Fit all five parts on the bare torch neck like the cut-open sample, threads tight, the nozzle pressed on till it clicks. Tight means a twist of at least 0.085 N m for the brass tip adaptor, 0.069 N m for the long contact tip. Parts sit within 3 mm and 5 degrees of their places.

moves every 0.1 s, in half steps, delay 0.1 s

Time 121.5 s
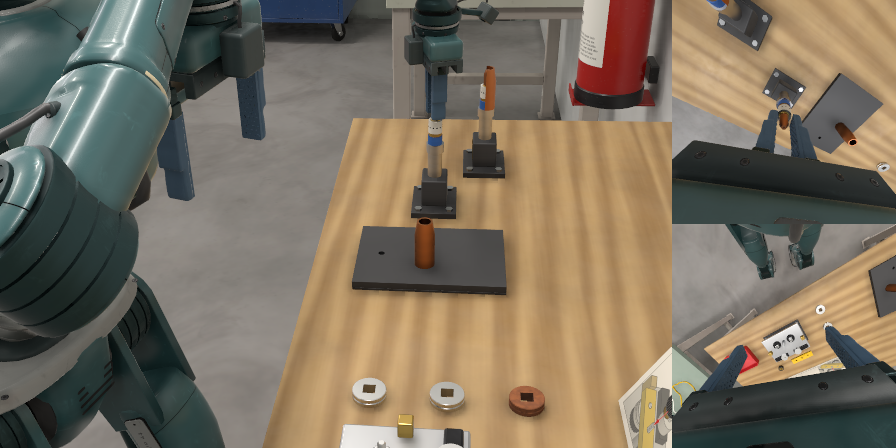C530 R465580417502600503545497589110e453561352 L532633555500600497519497402019e460560578

hold
L500500500500478500500
L500500500500430500500
L500500500500394500500
L500500500500382500500
L500500500500382500500
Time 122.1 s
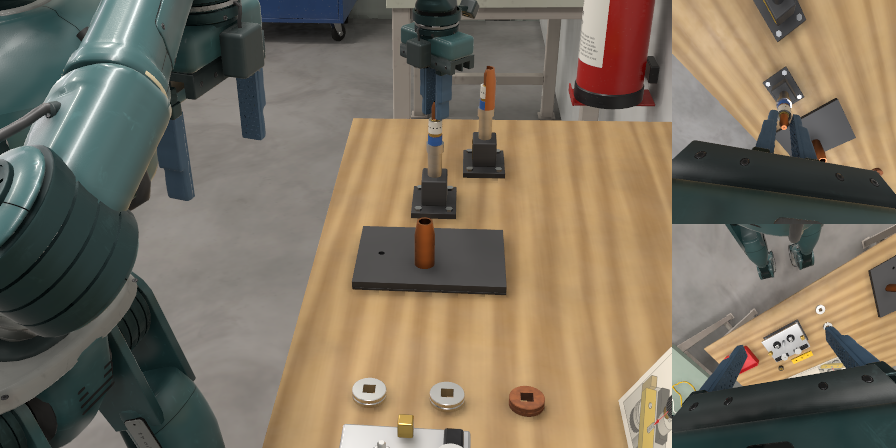C530 R465580417502600503545497589110e453561352 L532633556502600497577497436019e461559578

L500500500500380500500
L500500500500380500500
L500500500500380500500
L500500500500380500500
L500500500500380500500
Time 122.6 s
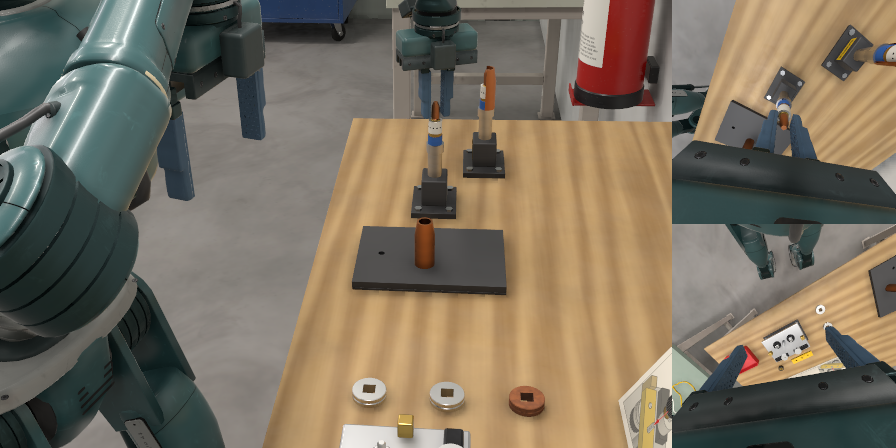C530 R465580417502600503545497589110e453561352 L531633558503600501591497542019e461556577

L500500500500382500500
L502498501500382500500
L500498500500382500500
L500500500500382500500
L500502500500402500500
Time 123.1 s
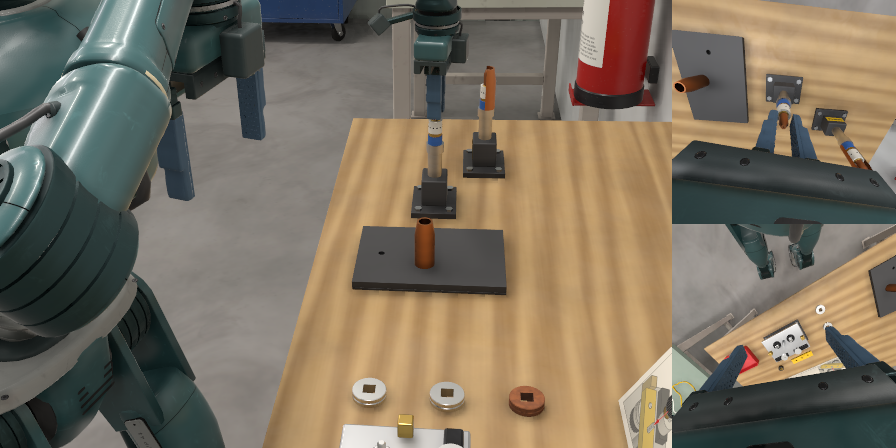C530 R465580417502600503545497589110e453561352 L528633558501600503503497600019e462553575

L500500500500450500500
hold
hold
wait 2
L500500500500500500494
hold
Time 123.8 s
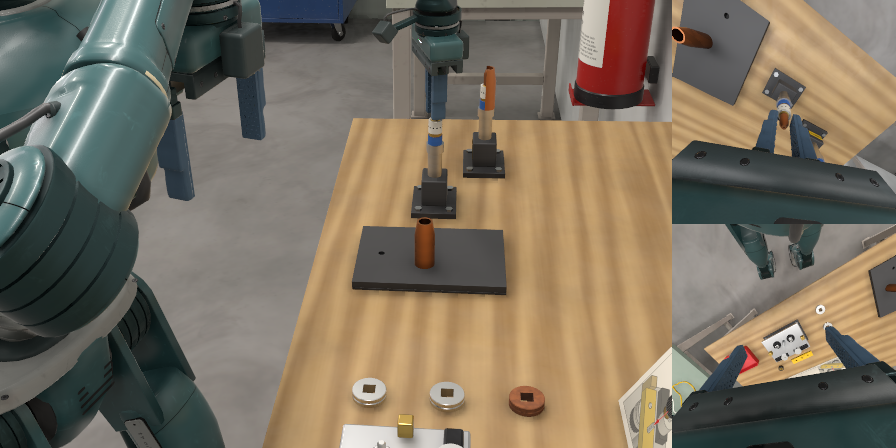C530 R465580417502600503545497589110e453561352 L528633558500600503481497598018e462552575

L500500500500500500494
L500500500500500500496
hold
L500500500500500500497
hold
L500500500500500500497
L500500500500500500497
L500500500500500500497
L500500500500500500497
L500500500500500500497
L500500500500500500497
L500500500500500500497
L500500500500514500497
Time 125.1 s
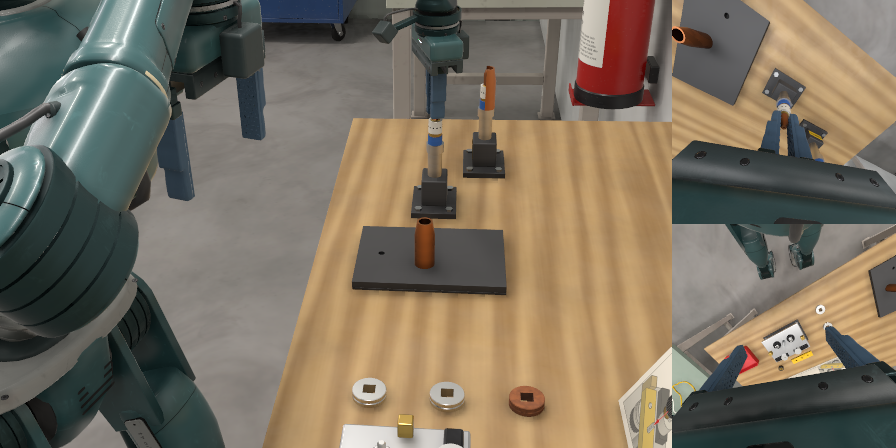C530 R465580417502600503545497589110e453561352 L528633558500600503481497598011e462552575

L500500500500546500497
L500500500500570500497
L500500500500580500497
L500500500500580500500
L500500500500580500500
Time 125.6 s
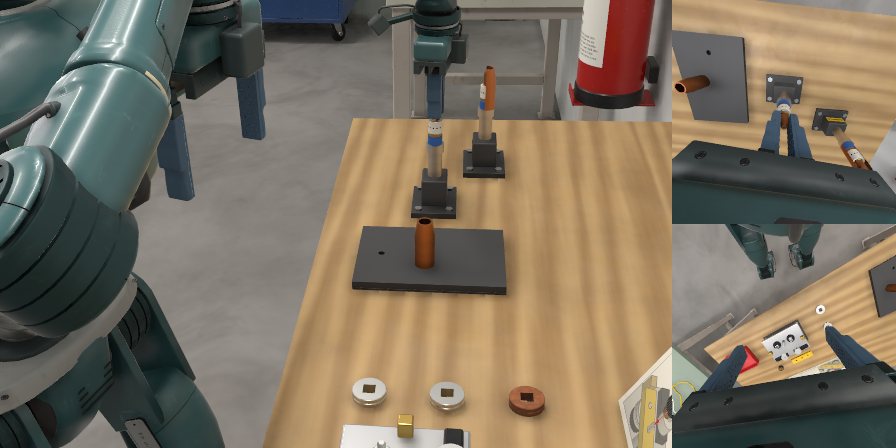C530 R465580417502600503545497589110e453561352 L529633559502600503540497592011e462554576

L500500500500578500500
L500500500500578500500
L500500500500580500500
L500500500500578500500
L500500500500578500500
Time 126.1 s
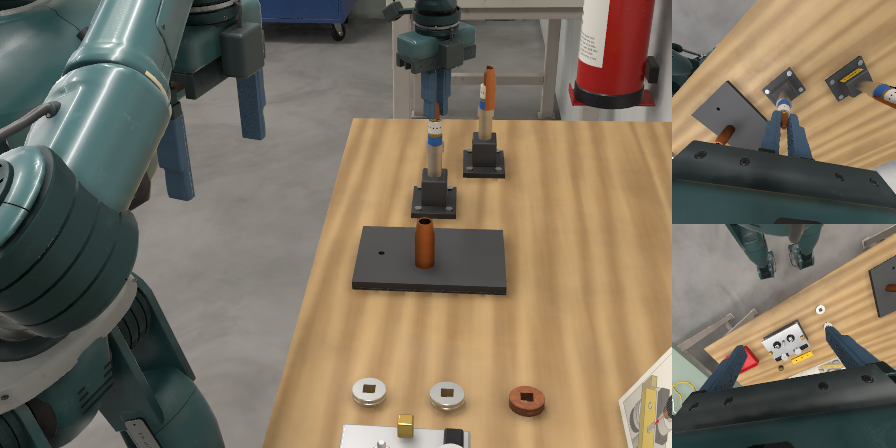C530 R465580417502600503545497589110e453561352 L531633558503600501591497541011e461556577

L500500500500580500500
L500500500500580500500
L500500500500580500500
L500500500500578500500
L500500500500578500500
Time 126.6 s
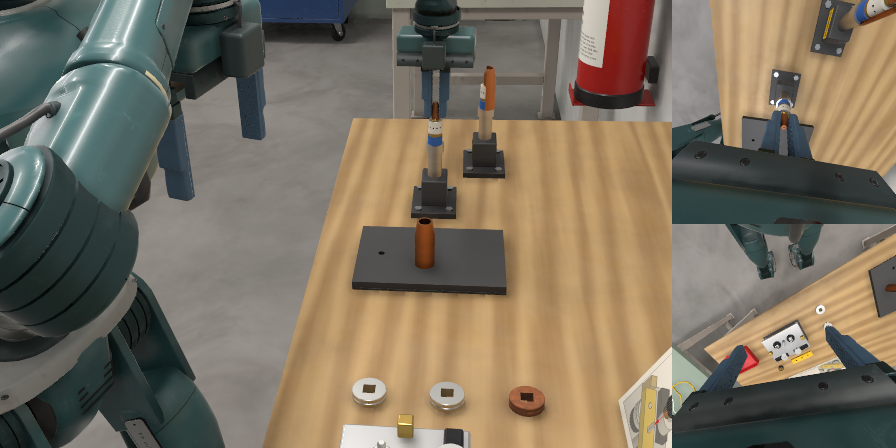C530 R465580417502600503545497589110e453561352 L532633557503600498594497467011e461558578

L500500500500578500500
L500500500500580500500
L500500500500578500500
L500500500500580500500
L500500500500580500500
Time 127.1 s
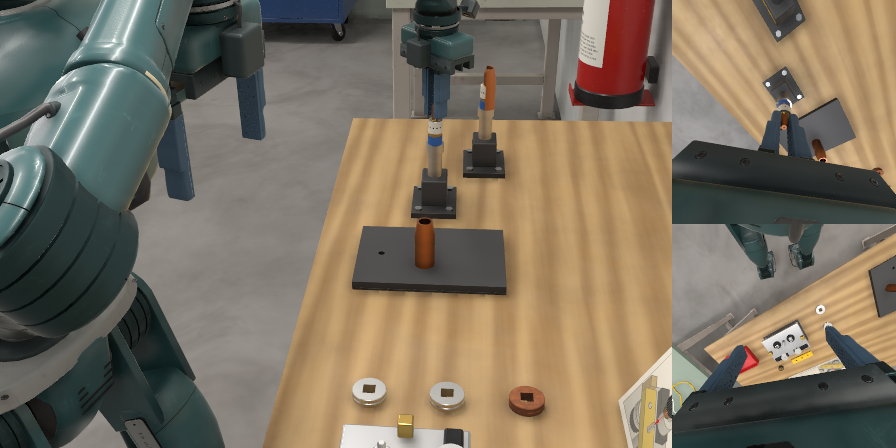C530 R465580417502600503545497589110e453561352 L532633555501600497554497416011e461559578

L500500500500564500500
L500500500500532500500
L500500500500508500504
hold
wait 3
L500500500500500500514
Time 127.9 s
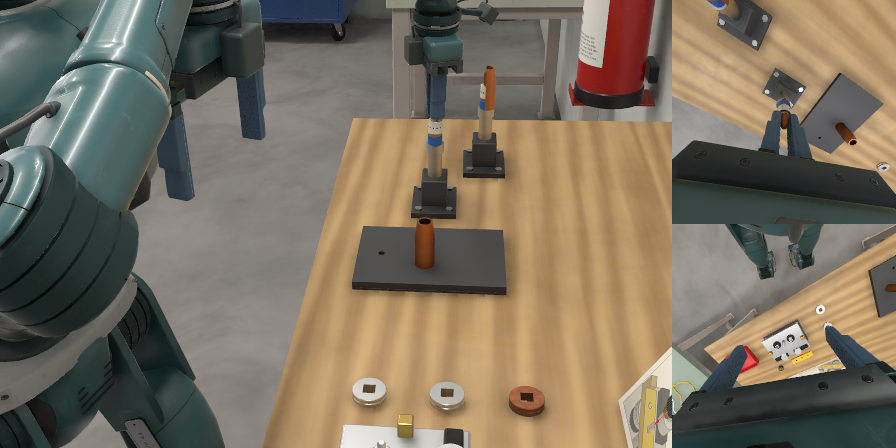C530 R465580417502600503545497589110e453561352 L532633555500600497519497402011e461560578

L500500500500500500508
hold
hold
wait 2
L500500500500478500500
L500500500500430500500
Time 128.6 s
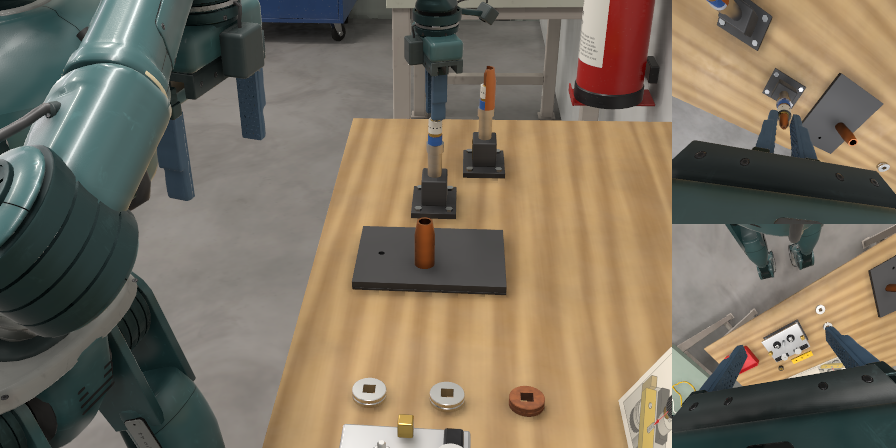C530 R465580417502600503545497589110e453561352 L532633555500600497521497402019e461560578

L500500500500394500500
L500500500500384500500
L500500500500382500500
L500500500500380500500
L500500500500382500500
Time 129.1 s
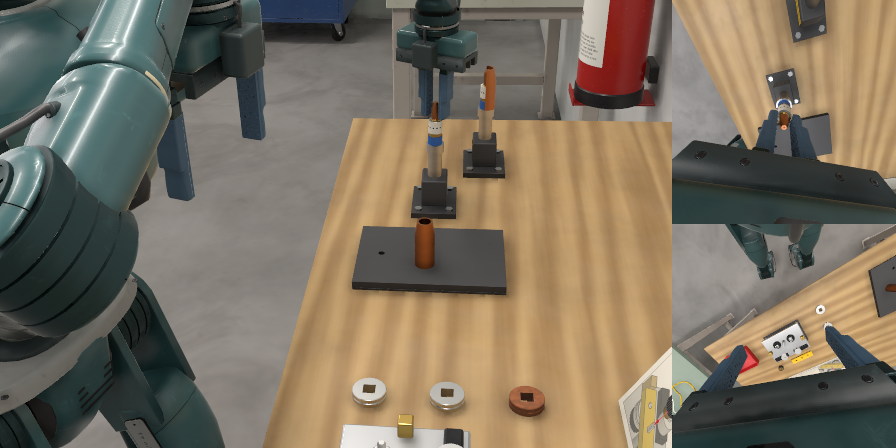C530 R465580417502600503545497589110e453561352 L532633557503600498593497464019e461558577

L500500500500380500500
L500500500500382500500
L500500500500380500500
L500500500500380500500
L500498500500382500500
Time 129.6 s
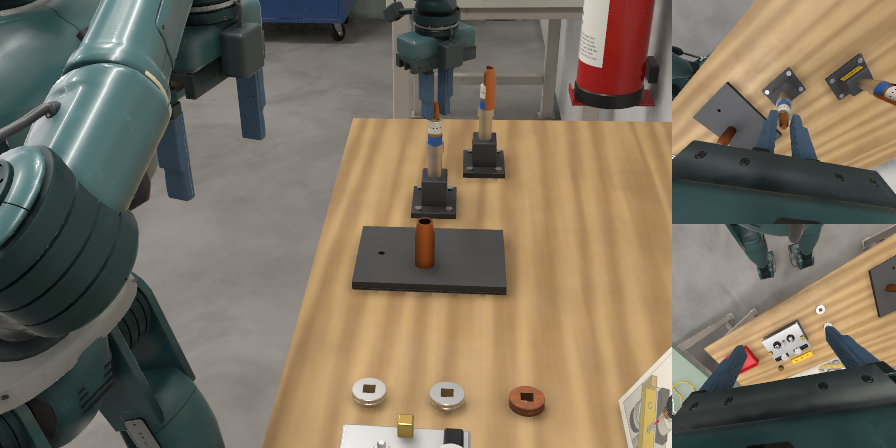C530 R465580417502600503545497589110e453561352 L530633559503600502572497569019e462555576

L500498500500382500500
L500500500500380500500
L500502500500404500500
L502500501500452500500
L502500501500486500500
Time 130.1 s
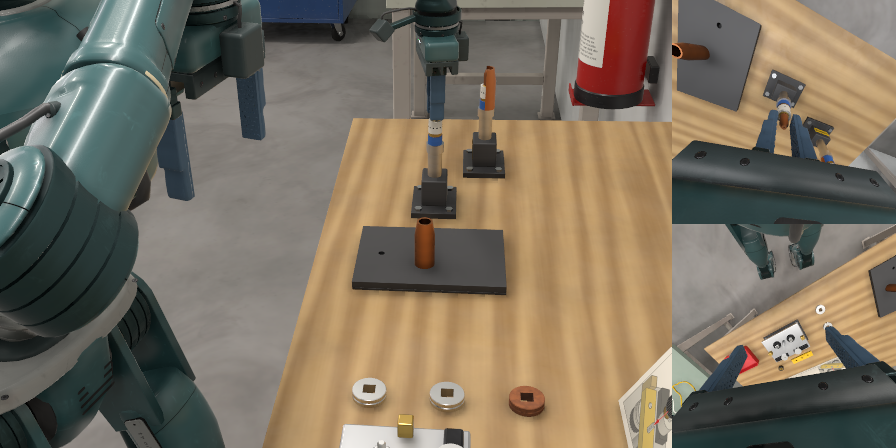C530 R465580417502600503545497589110e453561352 L528633558500600503483497598019e462552575

L500500500
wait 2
L498500499500500500494
hold
L500500500500500500494
L502500501500500500496
